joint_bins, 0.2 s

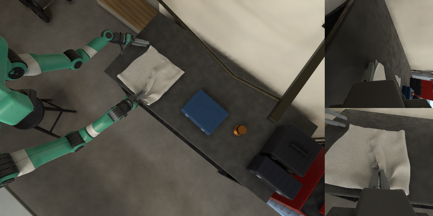R joints -32 30 67 18 -48 -23, 481 164 43, 52 59 -62, 75 -66 0, 3. L joints 43 31 55 51 -47 21, 516 486 29, 86 2 -50, 50 -7 86, 24. Torso joints 293. Base. Camera 587 -144 1139, 0 19 -98, 100 -6 -1

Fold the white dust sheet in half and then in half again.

128 128 128 128 128 128 0 130 116 153 119 120 116 76 128 128 128 128
